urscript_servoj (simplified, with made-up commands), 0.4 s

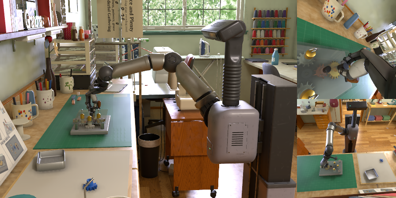R joints 147 26 10 73 -61 -54 63, 600 -348 77, 0 0 -100, 68 -73 0, 12, tips 13 25 104, 21 49 105, 5 49 105, -8 34 50. Torso joints 646. Base. Camera 428 1211 496, -6 -97 -23, -100 6 0
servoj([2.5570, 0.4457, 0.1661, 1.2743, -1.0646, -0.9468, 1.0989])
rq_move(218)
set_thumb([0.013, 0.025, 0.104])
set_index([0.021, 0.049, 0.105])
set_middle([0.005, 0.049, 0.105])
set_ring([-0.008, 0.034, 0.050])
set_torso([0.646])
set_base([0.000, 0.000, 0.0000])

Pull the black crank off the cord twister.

servoj([2.5761, 0.4453, 0.1707, 1.2650, -1.0554, -0.9644, 1.0784])
rq_move(255)
set_thumb([0.014, 0.039, 0.099])
set_index([0.019, 0.040, 0.102])
set_middle([0.005, 0.043, 0.102])
set_ring([-0.008, 0.034, 0.048])
set_base([0.000, 0.000, 0.0002])
